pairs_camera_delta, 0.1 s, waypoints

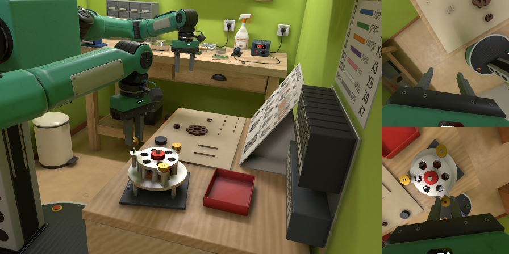R -146 29 800, -6 91 41, -60 29 -74, 23. L -29 -254 1353, -6 91 41, -84 17 -52, 60. Camera 503, 6 -91 -41

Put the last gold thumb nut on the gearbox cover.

R: position x=+0 y=+7 z=+4 rotation rx=+0.1 ry=-0.2 rz=-0.2 grip=-4 | L: position x=+0 y=+0 z=+0 rotation rx=+0.1 ry=+0.6 rz=+0.2 grip=+1
